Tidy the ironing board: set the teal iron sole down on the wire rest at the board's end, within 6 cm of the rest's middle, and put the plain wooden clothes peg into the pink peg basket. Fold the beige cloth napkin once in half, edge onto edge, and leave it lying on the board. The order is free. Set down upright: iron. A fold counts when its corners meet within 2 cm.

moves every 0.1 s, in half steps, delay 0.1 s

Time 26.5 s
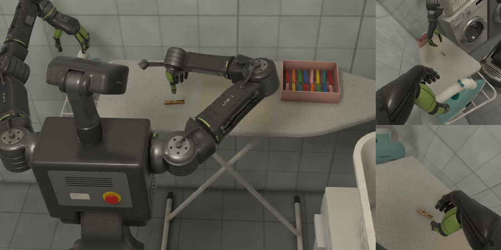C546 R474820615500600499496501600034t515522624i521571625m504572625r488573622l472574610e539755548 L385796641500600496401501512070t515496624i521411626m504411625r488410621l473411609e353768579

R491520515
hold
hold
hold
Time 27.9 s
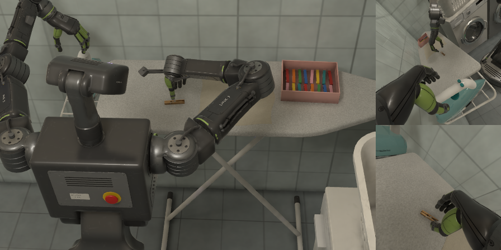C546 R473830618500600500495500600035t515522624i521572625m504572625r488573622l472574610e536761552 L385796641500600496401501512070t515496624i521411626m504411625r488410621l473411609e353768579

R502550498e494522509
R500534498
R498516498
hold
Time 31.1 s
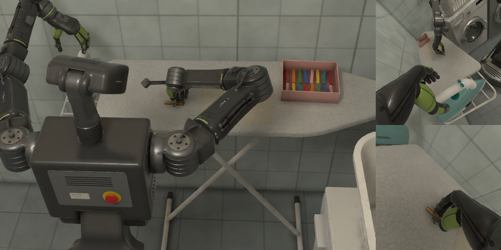C546 R473841618500600500494500600007t516535624i521558625m504555625r487552622l472553610e535767553 L385796641500600496401501512070t515496624i521411626m504411625r488410621l473411609e353768579

R507474497m500494498
R515446499
R526426501
R538424502500504500500
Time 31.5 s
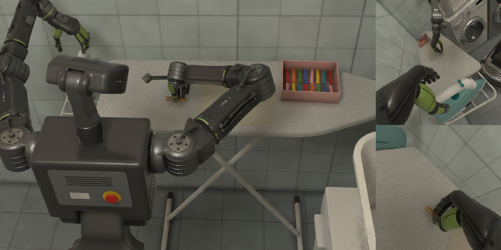C546 R475834619500600500494500600007t516535624i521558626m504555626r487552622l472551610e537764552 L385796641500600496401501512070t515496624i521411626m504411625r488410621l473411609e353768579

R560434504500510500500
R582448508500516500500
R598466509500522500500
R602482510500524500500e526496462
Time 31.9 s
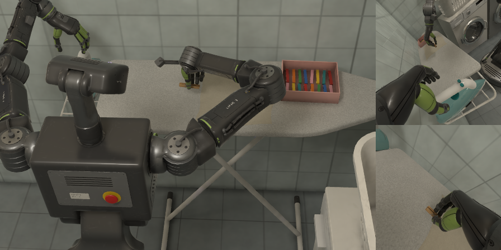C546 R490821620500600500503500600007t516535624i521558626m504555626r487552622l472551610e543759544 L385796641500600496401501512070t515496624i521411626m504411625r488410621l473411609e352768579

R606488511500526500500
R608486511500526500500
R606486511500526500500
R604488510500524498500
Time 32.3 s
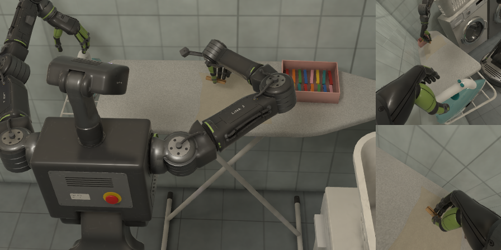C546 R513819623499600500522500598007t516535624i521558626m504555626r487552622l472551610e549759535 L385796641500600496401501512070t515496624i521411626m504411625r488410621l473411609e353768579

R606488511500526498500t499518494
R608488511500526500500
R604488510500524500500e504498493
R606488511500524498500e500496498
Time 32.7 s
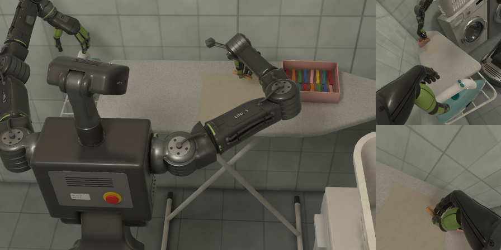C546 R537817625499600500540501592007t515534625i521557626m504555626r487552622l472551610e552761530 L385796641500600496401501512070t515496624i521411626m504411625r488410621l473411609e353768579

R606488511500524498500e497498504
R604492510500520498500
R604492510500514498500
R604496510502508500500
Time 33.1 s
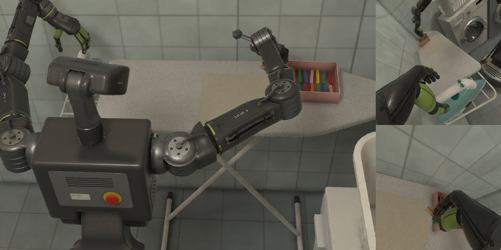C546 R561815628500600499554501584007t515534625i521557626m504555626r487552622l472551610e552760530 L385796641500600496401501512070t515496624i521411626m504411625r488410621l473411609e353769579

R602506510
R594518509
R562540506
R532562502m500493497
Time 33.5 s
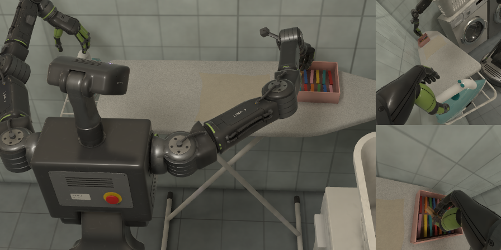C546 R582818630499600500556501583007t515534625i521557626m504555626r487552622l472551610e550764535 L385796641500600496401501512070t515496624i521411626m504411625r488410621l473411609e353768579

R508568500
R500562498
R496548497
R496538497
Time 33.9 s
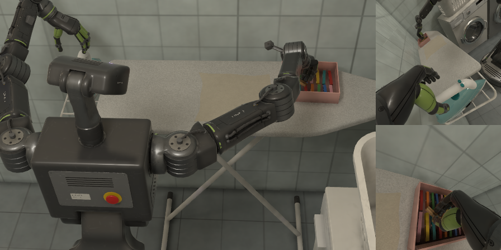C546 R585833630499600500556501583007t515534625i521557626m503555626r487551621l472551610e549770538 L385796641500600496401501512070t515496624i521411626m504411625r488410621l473411609e353768579

R496520497
R496504499
Rm501493496r501500500
hold
